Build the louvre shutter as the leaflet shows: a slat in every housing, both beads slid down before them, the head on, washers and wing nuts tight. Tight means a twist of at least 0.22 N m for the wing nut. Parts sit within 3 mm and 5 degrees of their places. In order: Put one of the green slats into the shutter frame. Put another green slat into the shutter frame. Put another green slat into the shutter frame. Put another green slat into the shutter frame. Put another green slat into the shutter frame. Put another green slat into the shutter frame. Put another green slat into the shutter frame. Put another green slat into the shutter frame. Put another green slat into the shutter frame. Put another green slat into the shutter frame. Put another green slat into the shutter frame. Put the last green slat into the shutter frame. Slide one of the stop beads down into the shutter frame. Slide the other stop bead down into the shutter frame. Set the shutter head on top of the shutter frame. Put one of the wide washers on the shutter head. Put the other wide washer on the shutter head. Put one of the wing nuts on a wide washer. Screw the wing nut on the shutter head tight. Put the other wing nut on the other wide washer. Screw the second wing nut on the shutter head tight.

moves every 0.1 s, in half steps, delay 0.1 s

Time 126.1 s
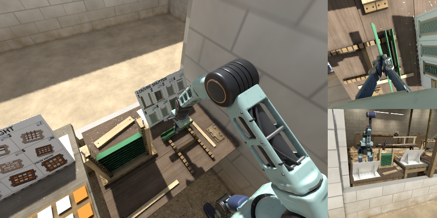C552 R523701364496600507443492582004e540559316

R449456423519492513500
R446452423519492513500
R445452421519492513500
R444452422522492514500
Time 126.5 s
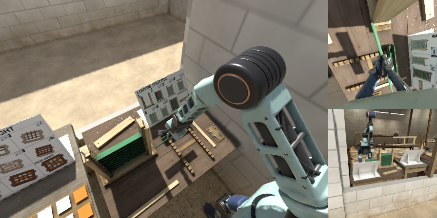C552 R512691348487597522440474576004e539545304

R442448423522494514500
R443448425520496515500
R440446427521498517500e481468416
R438446429523498518500
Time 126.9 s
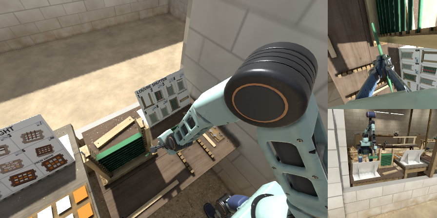C552 R499680332475589537441456567004e537535289

R436446432523500518500
R434444436523502518500
R431440439523506518500
R431440443522508521500
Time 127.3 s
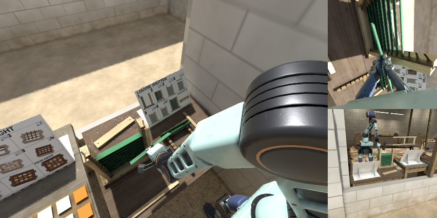C552 R485667317464578552448437558004e533530270

R431440446523508523500
R430440449523508523500
R429440447522508524500
R432448455520508522500
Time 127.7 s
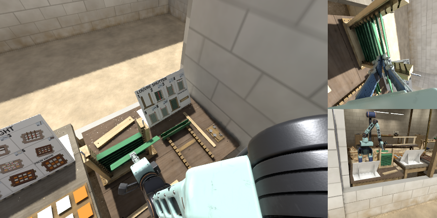C552 R469654306457561567464421549004e530529255

R445476484515504514500
R460504513506502505500
R479510519502500503500
hold
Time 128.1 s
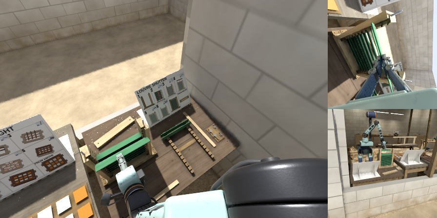C552 R458650304455551573472414543004e525534249

hold
hold
R498500501
R495502503
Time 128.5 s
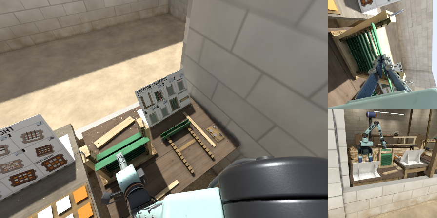C552 R458650304454551573472414542004e524534250

R492508510
R490512517
R488514518
R487514519
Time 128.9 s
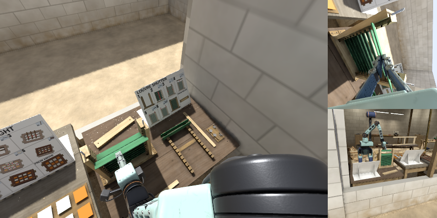C552 R457652307454551573472414542004e523536251

R487514519
R488514521
R488514521
R486518525
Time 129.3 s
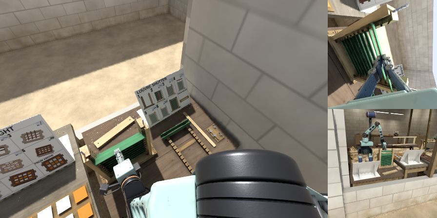C552 R454655311454550573473414542004e520539253

R482522527
R482522527
R486520525
R489516520
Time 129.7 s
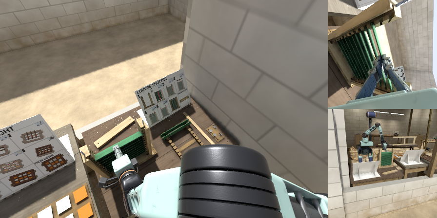C552 R450659317454550574473413542004e516543256

hold
hold
hold
R502502499500500500514
R502502499500500500506
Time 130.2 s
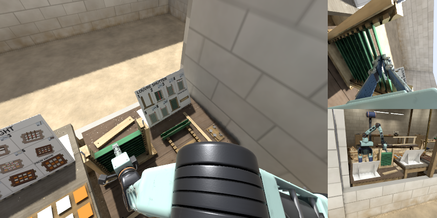C552 R449660319454550573473413542004e515545257

hold
hold
R509490489e508488487
R526476467
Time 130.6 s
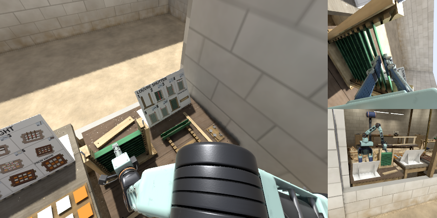C552 R449661319454550573473413542012e515545257

R548480464495500496500
R574504487486500490500
R586528515480500485500
R588542529477502482500
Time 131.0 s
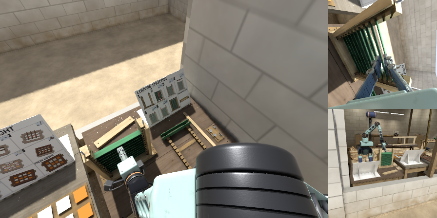C552 R459658313455555571470416546012e521538256

R589548533477502482500
R588550536477500482500
R585548538477500482500
R583550542476500483500
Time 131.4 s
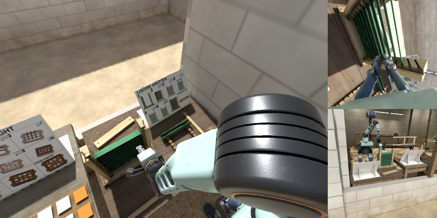C552 R478668319463571560460430559012e526534266

R576548547476500483500
R575550555475500481500
R567550558476500483500
R563550563477502484500
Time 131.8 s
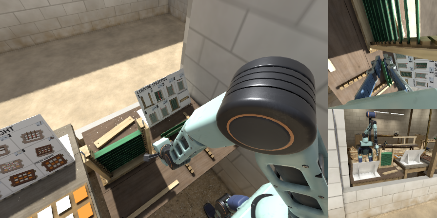C552 R496679329473585546452447570012e532535282

R555548569477502484500
R553550576477500484500
R546550577478500486500
R543548580479500488500
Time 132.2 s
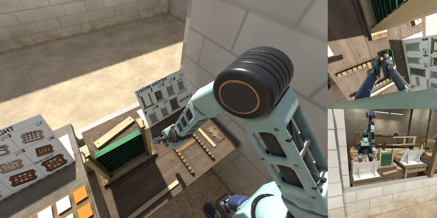C552 R509690344484594530448466578012e537542298

R538546583479500488500
R535546583479502488500
R537546581479502488500
R538548583479500488500e512586562
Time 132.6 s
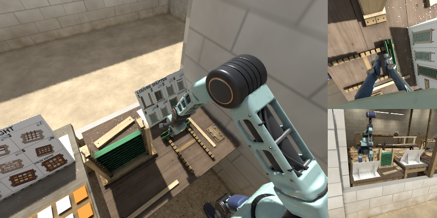C552 R518700361493599514446484583012e539555312

R532548570483500490500
R519548545488502494500
R509536523
R503516508
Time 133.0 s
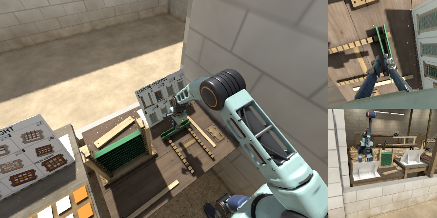C552 R524710376500600499446501584012e541573323

hold
hold
R498500501
hold
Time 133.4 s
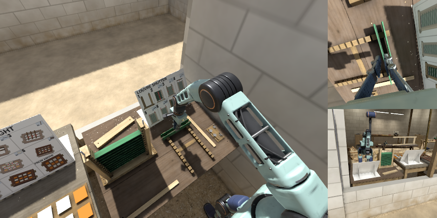C552 R525712377500600500446500584012e541575324

R500500500
R500508500
R498524501
R497534502
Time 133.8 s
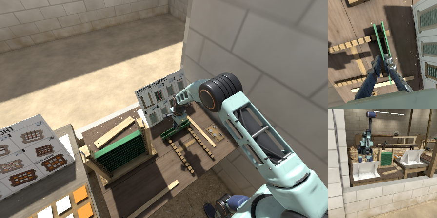C552 R525713377500600500446500584012e541575324

R498534501
R500526500
R500518500500500500500
R500512500
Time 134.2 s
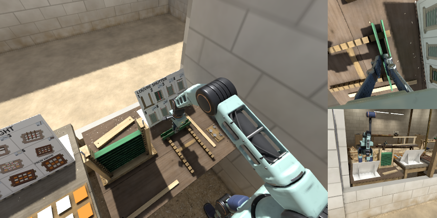C552 R525720377500600500446500584012e540581325

hold
hold
R500498500500500500488
hold
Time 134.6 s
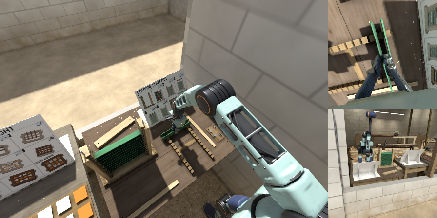C552 R525721377500600500446501584012e540583326

hold
hold
R500494500
R500468500
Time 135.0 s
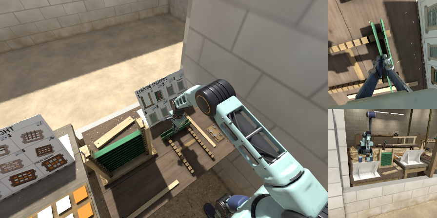C552 R525721377500600500446501584004e540583326

R500440500
R500426500
R500432500
R500456500
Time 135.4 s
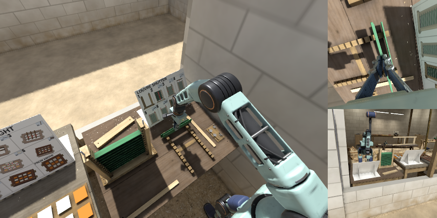C552 R525711377500600500446500584004e541573323

hold
hold
hold
hold
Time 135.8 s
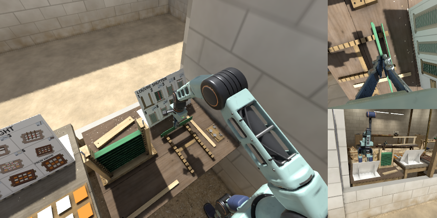C552 R525705377500600499446501584004e541569322

R489484474507496503500
R481468448513492508500
R474454431517490510500
R473452426517490510500
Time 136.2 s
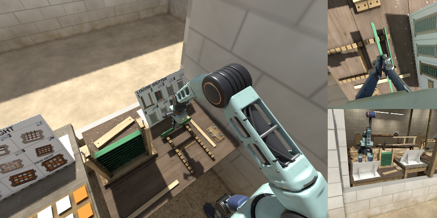C552 R522702372498600505444495582004e541562318

R468450422518490512500
R466448419518490512500
R465446417519492513500
R460446418519492513500
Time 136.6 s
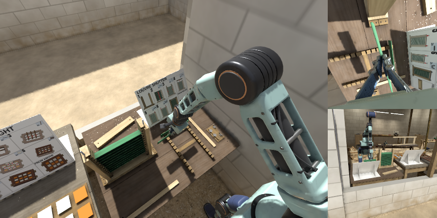C552 R516691355488598519439478576004e542545306

R457444420519492513500
R454444423520494515500
R453444425520496515500
R450444428520498515500
